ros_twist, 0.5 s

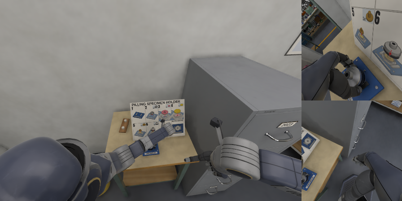R 377 -30 320, 0 56 -83, 55 -69 -47, 96, tips 15 -12 123, 21 106 124, 4 106 125, -13 107 122, -28 104 102. L 483 256 35, -1 -1 -100, 43 -90 0, 49, tips 16 -11 124, 24 -75 125, 7 -75 125, -10 -41 57, -22 -42 51. Base. Camera 111 42 790, 69 38 -62, 48 -88 0

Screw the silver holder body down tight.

right_twist: {linear: {x: 0.000, y: 0.001, z: 0.000}, angular: {x: 0.00, y: 0.00, z: 0.00}}
right_gripper: {position: 0.096}
right_thumb: {thumb_x: 0.000, thumb_y: 0.000, thumb_z: 0.000}
right_index: {index_x: 0.000, index_y: 0.000, index_z: 0.000}
right_middle: {middle_x: 0.000, middle_y: 0.000, middle_z: 0.000}
right_ring: {ring_x: 0.000, ring_y: 0.000, ring_z: 0.000}
right_little: {little_x: 0.000, little_y: 0.000, little_z: 0.000}
left_twist: {linear: {x: 0.005, y: -0.002, z: -0.002}, angular: {x: -0.04, y: -0.02, z: -1.88}}
left_gripper: {position: 0.035}
left_thumb: {thumb_x: 0.000, thumb_y: 0.000, thumb_z: 0.000}
left_index: {index_x: 0.000, index_y: 0.000, index_z: 0.000}
left_middle: {middle_x: 0.000, middle_y: 0.000, middle_z: 0.000}
left_ring: {ring_x: -0.002, ring_y: -0.003, ring_z: -0.002}
left_little: {little_x: 0.000, little_y: 0.000, little_z: 0.000}
cmd_vel: {linear: {x: 0.000, y: 0.000}, angular: {z: 0.000}}
